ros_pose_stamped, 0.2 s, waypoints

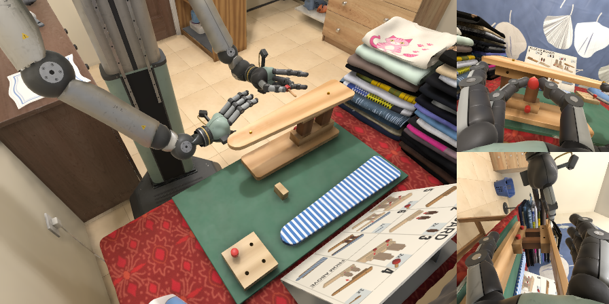R 275 271 121, -18 98 -5, -1 5 100, 119, tips 0 -69 145, 23 67 147, 0 67 147, -23 67 147. L 262 414 168, 95 22 21, 19 -97 15, 12, tips 0 17 144, 23 -79 145, 0 -13 146, -23 -87 141. Camera 868 -22 730, -61 22 -76, 41 91 -6
right_pose: {position: {x: 0.2746, y: 0.2710, z: 0.1212}, orientation: {x: 0.064, y: -0.723, z: -0.686, w: 0.062}}
right_gripper: {position: 0.1186}
right_thumb: {thumb_x: 0.0000, thumb_y: -0.0691, thumb_z: 0.1452}
right_index: {index_x: 0.0230, index_y: 0.0674, index_z: 0.1465}
right_middle: {middle_x: 0.0000, middle_y: 0.0671, middle_z: 0.1466}
right_ring: {ring_x: -0.0230, ring_y: 0.0671, ring_z: 0.1467}
left_pose: {position: {x: 0.2623, y: 0.4136, z: 0.1684}, orientation: {x: -0.618, y: -0.120, z: -0.776, w: 0.029}}
left_gripper: {position: 0.0116}
left_thumb: {thumb_x: 0.0000, thumb_y: 0.0166, thumb_z: 0.1442}
left_index: {index_x: 0.0230, index_y: -0.0794, index_z: 0.1450}
left_middle: {middle_x: 0.0000, middle_y: -0.0127, middle_z: 0.1459}
left_ring: {ring_x: -0.0230, ring_y: -0.0868, ring_z: 0.1414}

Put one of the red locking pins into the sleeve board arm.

right_pose: {position: {x: 0.2746, y: 0.2708, z: 0.1212}, orientation: {x: 0.064, y: -0.722, z: -0.686, w: 0.062}}
right_gripper: {position: 0.1191}
right_thumb: {thumb_x: 0.0000, thumb_y: -0.0694, thumb_z: 0.1446}
right_index: {index_x: 0.0230, index_y: 0.0671, index_z: 0.1462}
right_middle: {middle_x: 0.0000, middle_y: 0.0672, middle_z: 0.1463}
right_ring: {ring_x: -0.0230, ring_y: 0.0672, ring_z: 0.1464}
left_pose: {position: {x: 0.2666, y: 0.4108, z: 0.1548}, orientation: {x: -0.605, y: -0.122, z: -0.786, w: 0.021}}
left_gripper: {position: 0.0000}
left_thumb: {thumb_x: 0.0000, thumb_y: -0.0043, thumb_z: 0.1347}
left_index: {index_x: 0.0230, index_y: -0.0793, index_z: 0.1451}
left_middle: {middle_x: 0.0000, middle_y: 0.0171, middle_z: 0.1293}
left_ring: {ring_x: -0.0230, ring_y: -0.0889, ring_z: 0.1394}
